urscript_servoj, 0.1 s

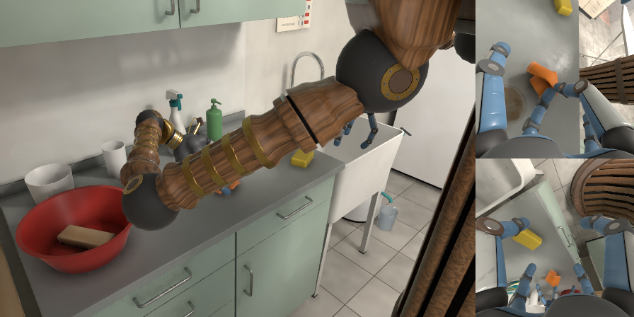R joints 80 89 -110 147 71 -67 -41, 412 -254 156, 10 21 -97, -35 92 16, 135, tips 0 -77 179, 78 0 179, 0 77 179, -77 0 179. L joints 55 56 -87 88 103 -90 92, 597 153 81, -37 -64 -67, -34 -58 74, 0, tips 0 10 176, 116 0 177, 5 -7 174, -116 0 177. Torso joints 459. Camera -154 727 664, 66 -57 -49, -65 -76 1
servoj([1.4025, 1.5527, -1.9205, 2.5690, 1.2378, -1.1628, -0.7124]) # right
rq_move(79) # right
set_thumb([0.000, -0.077, 0.179]) # right
set_index([0.078, 0.000, 0.179]) # right
set_middle([0.000, 0.077, 0.179]) # right
set_ring([-0.077, 0.000, 0.179]) # right
servoj([0.9600, 0.9755, -1.5187, 1.5319, 1.8061, -1.5628, 1.6023]) # left
rq_move(255) # left
set_thumb([0.000, 0.010, 0.176]) # left
set_index([0.116, 0.000, 0.177]) # left
set_middle([0.005, -0.007, 0.174]) # left
set_ring([-0.116, 0.000, 0.177]) # left
set_torso([0.459])

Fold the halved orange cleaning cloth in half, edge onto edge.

set_middle([0.000, 0.078, 0.179]) # right
servoj([0.9592, 0.9929, -1.5025, 1.5761, 1.8108, -1.5699, 1.6526]) # left
set_thumb([0.000, -0.007, 0.164]) # left
set_middle([0.000, 0.015, 0.157]) # left
set_ring([-0.116, 0.000, 0.176]) # left
